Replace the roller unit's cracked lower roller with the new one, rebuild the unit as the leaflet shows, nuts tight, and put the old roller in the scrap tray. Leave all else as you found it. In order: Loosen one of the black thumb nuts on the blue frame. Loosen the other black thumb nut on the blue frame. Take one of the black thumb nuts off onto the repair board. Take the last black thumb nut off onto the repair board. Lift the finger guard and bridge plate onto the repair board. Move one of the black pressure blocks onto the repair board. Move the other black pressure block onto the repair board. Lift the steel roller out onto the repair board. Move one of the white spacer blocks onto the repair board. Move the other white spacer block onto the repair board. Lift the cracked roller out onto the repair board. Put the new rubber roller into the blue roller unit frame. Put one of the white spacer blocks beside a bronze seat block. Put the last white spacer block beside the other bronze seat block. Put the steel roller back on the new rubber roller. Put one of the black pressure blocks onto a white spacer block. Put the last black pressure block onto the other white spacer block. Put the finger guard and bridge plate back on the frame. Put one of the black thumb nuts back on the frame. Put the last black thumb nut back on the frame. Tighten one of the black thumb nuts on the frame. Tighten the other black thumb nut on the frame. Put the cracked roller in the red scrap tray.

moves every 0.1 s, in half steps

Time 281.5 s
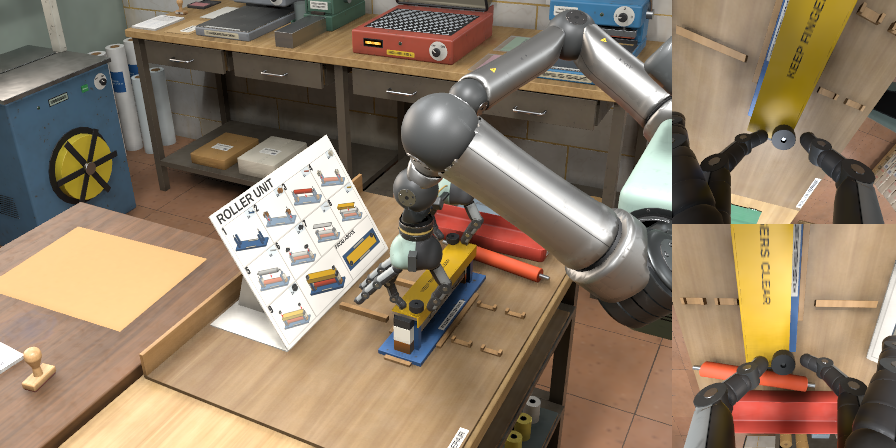C529 R548712607500600499410500543036t500473645i523603629m500526646r477603629e611618640 L524712548500600500597500477036t500528645i523397629m500474647r477397629e527600482

Rt500505500m500495500 Lt500495500m500505500
Rt500505500 Lm500505500
Rt500505500m500495500 Lt500495500m500505500
Rt500501500m500495500 Lt500495500m500505500
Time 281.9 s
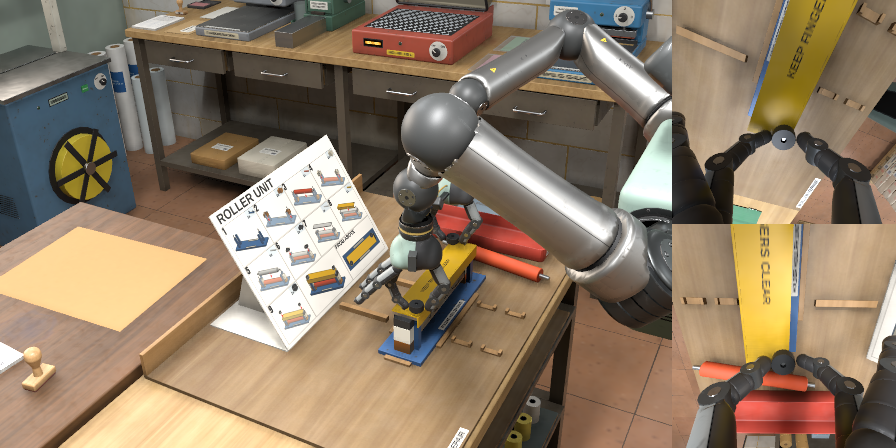C529 R548712607500600499410500543027t500477645i523603629m500521646r477603629e611618640 L524712548500600500597500477027t500523645i523397629m500479647r477397629e527600482

Rm500495500 Lt500495500m500502500
Rt500505499m500495499 Lt500499500
Rt500513496i500496504m500484494r500496504 Lt500493497i500503502m500513495r500503502
Rt500521492i500494505m500474488r500494505 Lt500485494i500506505m500525489r500506505
Rt500523490i500494505m500470485r500494505 Lt500479491i500506505m500532484r500506505
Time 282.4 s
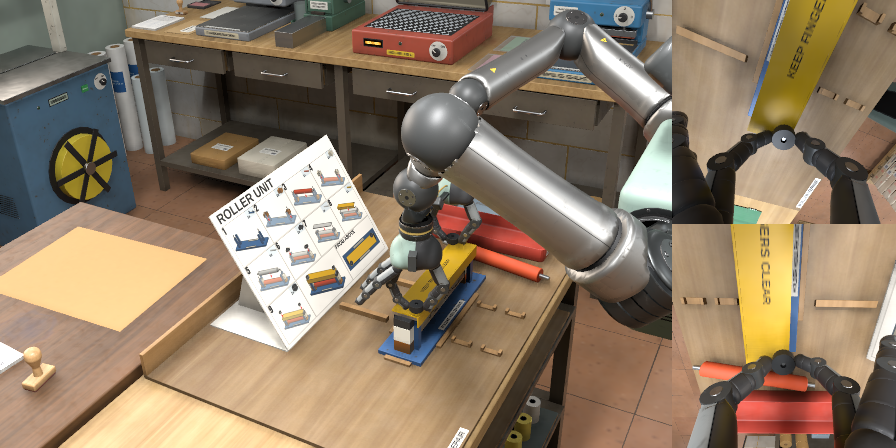C529 R548712607500600499410500543022t500478645i523600632m500519646r477600632e611618640 L524712548500600500597500477022t500520645i523400631m500481646r477400631e527600482

R502498499500488500500t500523490i500494505m500470485r500494505 L502498501500488500500i500506505r500506505
R502498499500466500500i500494505r500494505 L502498501500466500500i500506505r500506505
R502498501500440500500t500522491i500493505r500493505 L502498499502440501500i500507505r500507505
R502498501500416500500i500494504r500494504e496482486 L502498499502416501500i500507504r500507504
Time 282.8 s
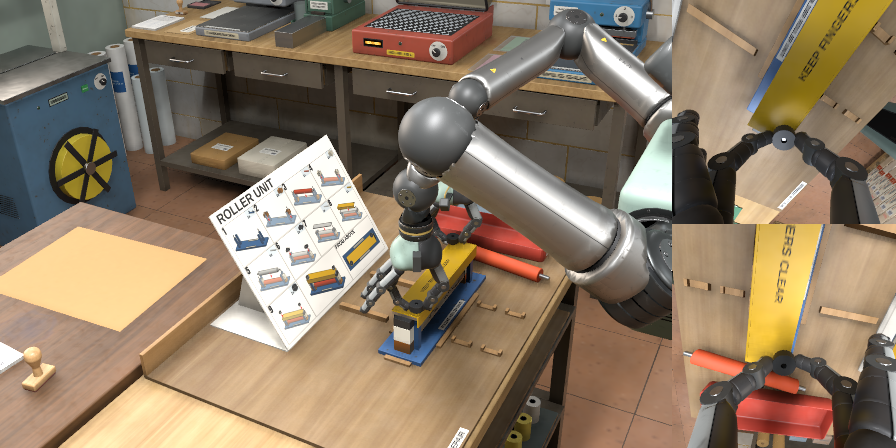C529 R548712607500600499402500519021t500479645i523593637m500518646r477593637e611618640 L524712548500600500600500502021t500520644i523407637m500482646r477407637e526602481

R500498500502404501500 L502498501500402500500i500507504r500507504
R500498500502398501500i500495503r500495503 L502498501498398499500i500507504r500507504e487516501
R500498500500398500500i500495503r500495503 L500498500500398500500i500507504r500507504
R500498500500396500500 L500498500500396500500i500507504r500507504
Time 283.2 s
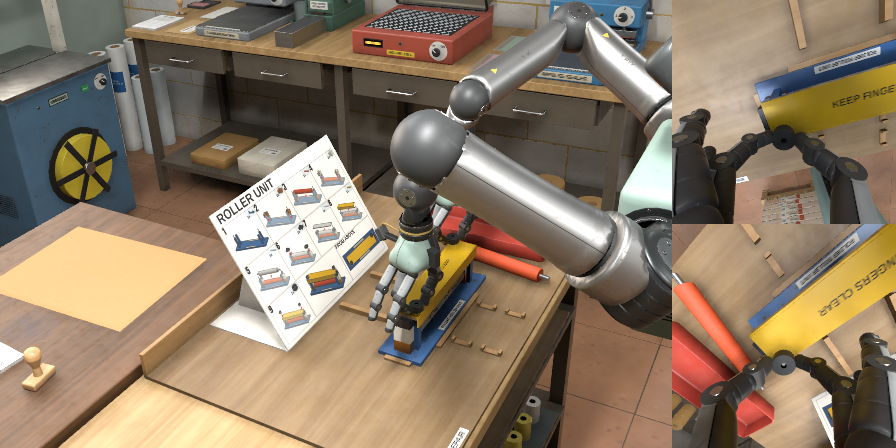C529 R548712607500600500414500448021t500479645i523587641m500518646r477587641e611614637 L524712548500600500572500569021t500520644i523415641m500482646r477415641e523605480

R500498500500398500500i500496502r500496502e498480485 L502498501500398500500i500507503r500507503e490516499
R500498500500398500500 L502498501500398500500
R500498500500398500500 L502496501500398500500
R501498498500396500500i500497501r500497501e499480483 L500496500500396500500
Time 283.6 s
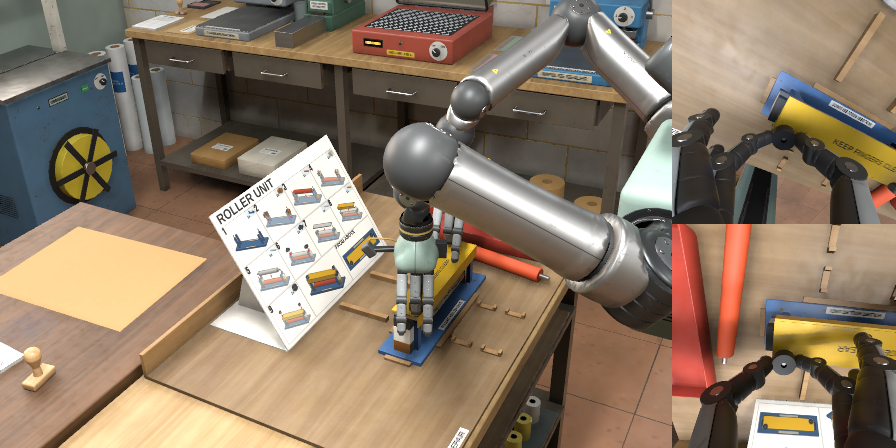C529 R548712607500600500465500406021t500480645i523583643m500518646r477583643e611610635 L524712548500600500514500599021t500520644i523422644m500481646r477422644e520609479

R501498498500398500500 L500498500500398500500e492514500
R501498498499398502500t500521491i500497501r500497501e497496495 L502496499500398500500
R501498498499398502500i500497501r500497501 L502496499500398500500
R501498498500398500500e496502499 L500498500500396500500
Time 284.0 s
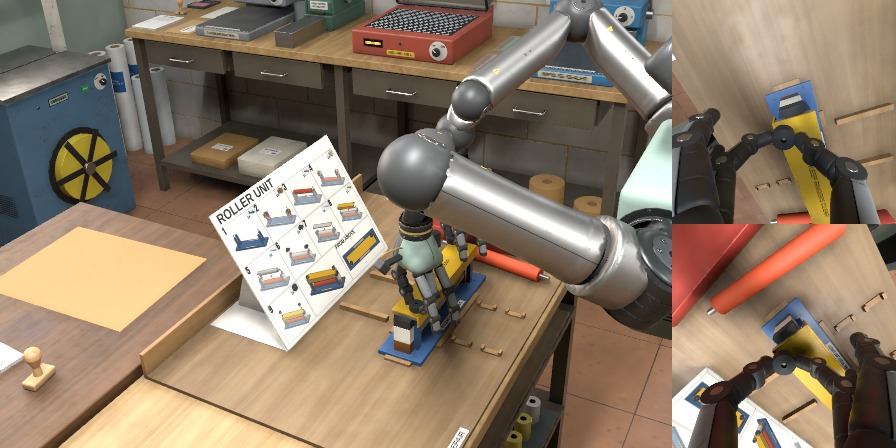C529 R548712607500600500548500412021t500480645i523579644m500519646r477579644e612607633 L524712547500600500433500575020t500520644i523422645m500481646r477422644e519613478

R501498498502398501500e494506500 L501496498500398500500
R501498498500398500500 L502498499500400500500
R501498498500396500500e496502499 L502498501500396500500e493512502
R501498498500398500500 L502496499500396500500
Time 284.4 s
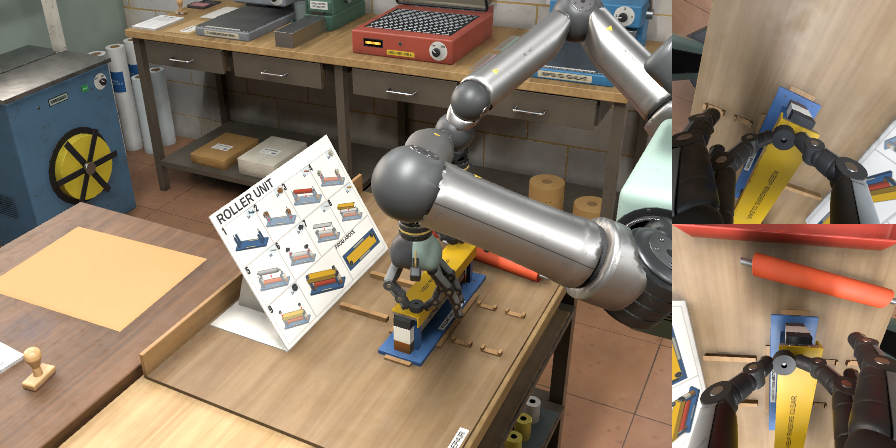C529 R548712607500600500592500461021t500480645i523578645m500519646r477578645e611607633 L524712547500600500401500517020t500520644i523422645m500481646r477422644e517616477

R501498498499398502500 L502498499500398500500e503494503
R501498498499398502500e498506501 L502498499500398500500
R501498498500400500500 L502496499500398500500
R501498498500400500500e495508503 L502498501500398500500e495510503
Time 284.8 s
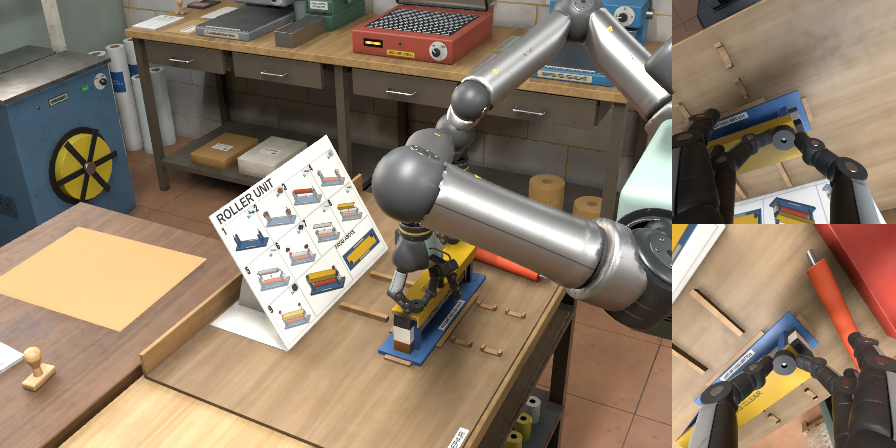C529 R548712607500600500590500543021t500480644i523578645m500519646r477578645e611607633 L524712548500600500423500436020t500520644i523422645m500482646r477422644e517616477

R501498498499396502500 L502498501500396500500e504490507
R502498499499398502500e499498498 L502498501500398500500
R502498499500396500500e497508503 L502498501500398500500e498506501
R502498499500398500500 L502498501500398500500e499502502
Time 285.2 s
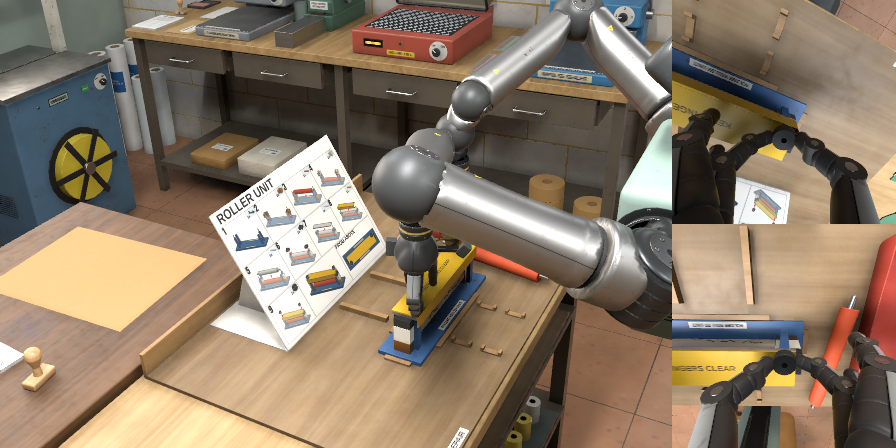C529 R548712607500600500534500594021t500480644i523578645m500519646r477578645e611607633 L524712548500600500488500401020t500520644i523422645m500482646r477422644e517616478

R502498499500398500500 L502498501500398500500e503492503
R502498499500398500500 L502498501500398500500
R500498500500410500500 L502498501500408500500e496508501
R500498500500426500500 L500498500500424500500
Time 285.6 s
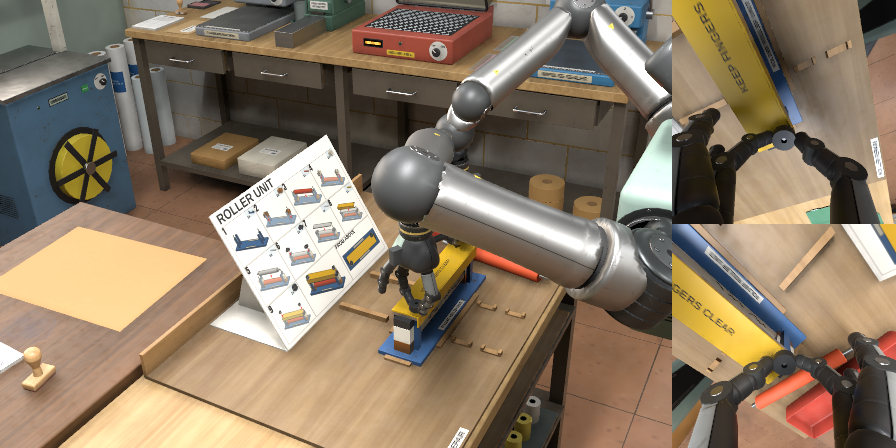C529 R548712607500600500470500595021t500480644i523578645m500519646r477578645e611604630 L524712548500600500552500415020t500520644i523422645m500482646r477422644e517616478

R502498501499452502500 L500498500500452500500
R502498501499478502500 L502498501500478500500
hold
hold
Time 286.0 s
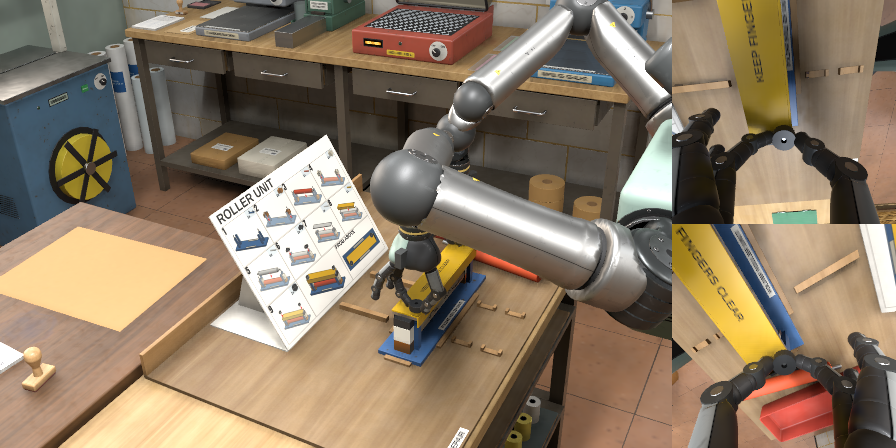C529 R548712607500600500443500582021t500480644i523578645m500519646r477578645e612603630 L524712548500600500575500434020t500520644i523422645m500482646r477422644e516617478

R500498500498504499500t500516494m500476489 L500498500502504501500t500485494m500523491
R500498500498506499500t500505498m500491497 L500498500502506501500t500495498m500508497
R500498500500510500500t500499500m500500501 L502498501500512500500t500501500m500499500
R500500500500518500500m500501500 L502498501500520500500
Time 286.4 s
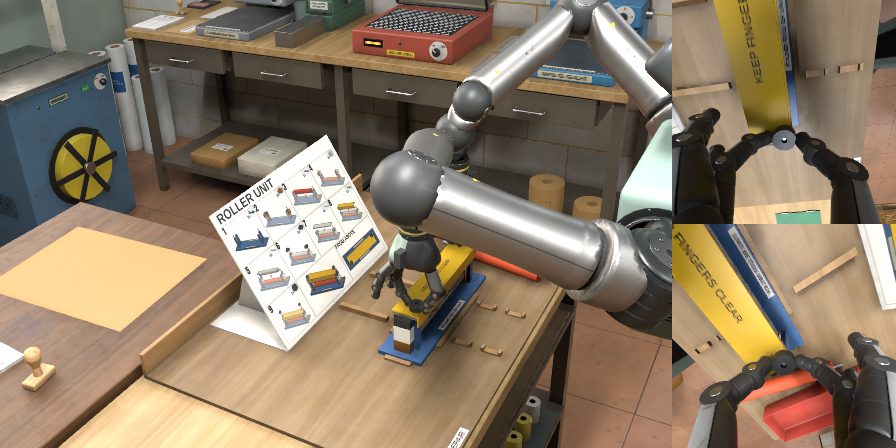C529 R548712607500600500447500585023t500478645i523578645m500519646r477578645e612603630 L524711548500600501572500431023t500521645i523422645m500481646r477422644e516617477

R502500499500538500500 L502498499500538500500m500499500
R502500499500558500500t500500499m500501499 L501498498500558500500t500500499e507488506
R502500499500580500500t500498500m500503500 L501498498499582502500t500502500i500497499m500497500r500497499
R502498499500598500500t500495500i500508496m500505500r500508496 L502498499499600502500t500505500i500490495m500495500r500490495
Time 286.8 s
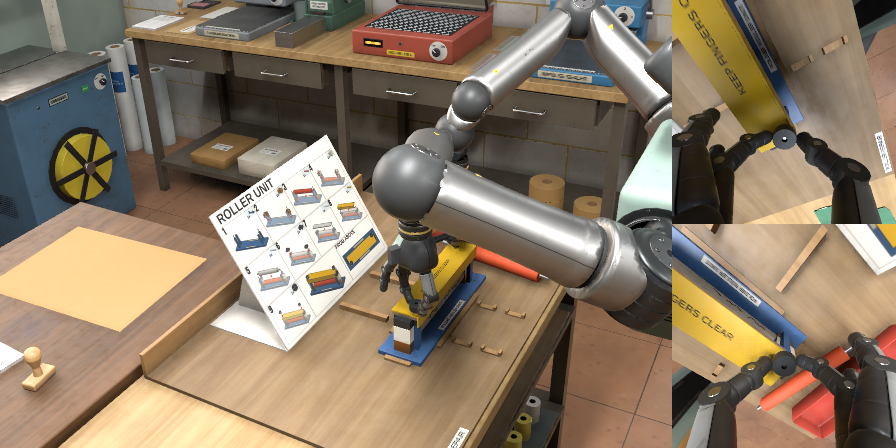C529 R548712607500600500477500597026t500478645i523578645m500521646r477578645e612606632 L524711548500600500546500411026t500523645i523422645m500479646r477422644e517615478

R504498499500606500500t500494500i500514493m500505500r500514493 L502500499500606500500t500506500i500487493m500495500r500487493e509484507
R502500501500606500500t500496500i500514492m500503500r500514492 L502500499500606500500t500504500i500486492r500486492
R502498499500606500500i500513491r500513491e493518509 L502498499500606500500i500488492r500488492
R502498499501608498500i500512491r500512491 L502498499500608500500i500490493r500490493
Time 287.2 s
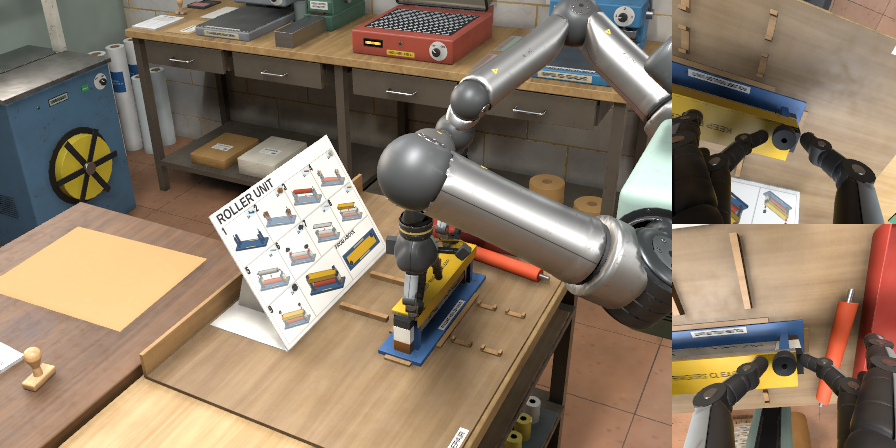C529 R548712607500600500561500579035t500473645i523592637m500526646r477592637e612610636 L524711548500600500460500408036t500528645i523407636m500474646r477407636e519611478

R502498499500608500500 L502498499500608500500i500491493r500492494e510484509
R502500499500608500500i500506495r500506495 L500498500500610500500r500494495
R502498499500608500500i500503498r500503498 L502498501500608500500r500496497e512482510
R502498499500606500500 L502498499500606500500
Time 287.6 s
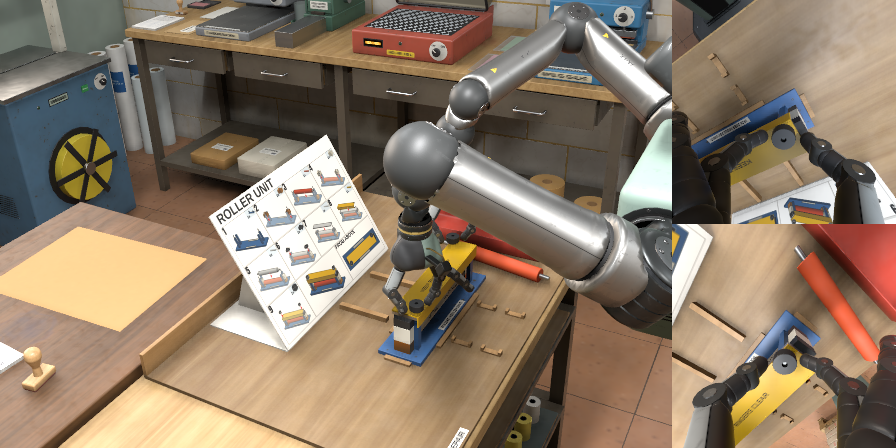C529 R548712607500600500599500511036t500472645i523601630m500526646r477601630e611615638 L524711548501600500406501466036t500528645i523398630m500474646r477398630e521608479

R502498501500606500500e496516507 L502498499501606502500
R502498499500608500500e495510503 L502498499502608501500
R501498498500608500500e495498495 L501498498500610500500
R502500499500608500500 L501500498500608500500e500502506
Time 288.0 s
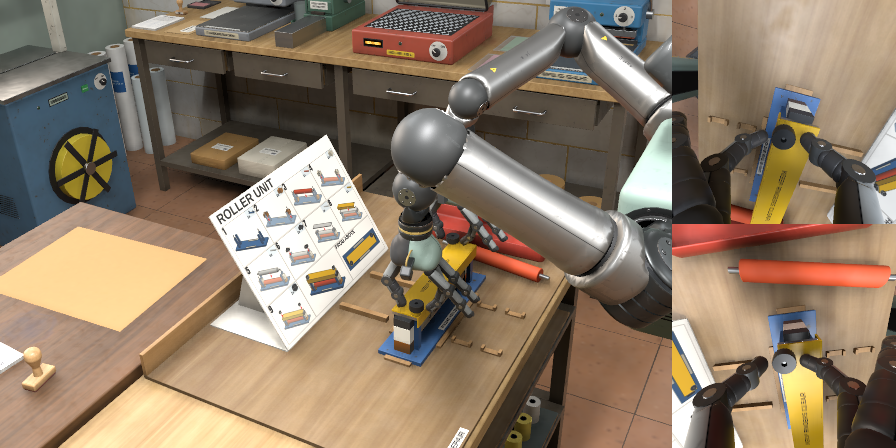C529 R548712607500600500577500436036t500472645i523602629m500526646r477602629e611616639 L524711547500600500410500544036t500528645i523398630m500474646r477397629e524604480

R502498499500608500500e495498495 L502498501500608500500
R501498498500606500500e495496495 L502498501500606500500e495506503
R502498499500606500500 L502498499501608502500
R502498499500608500500e496504499 L502500499502608501500
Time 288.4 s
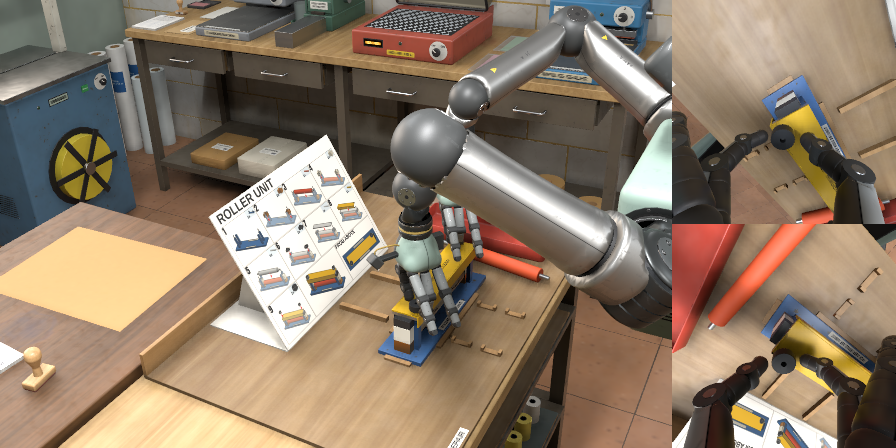C529 R548712607500600500518500402036t500472645i523602629m500526646r477602629e611617639 L524711548500600500460500592036t500528645i523398630m500474646r477397629e524604480

R502498501500608500500e497496495 L502498499500608500500e497504503
R502498499500606500500 L502498499500606500500e491512502
R501498498500608500500e496502499 L501500498500608500500
R502500501500608500500e497496495 L501500498499608502500e501500504
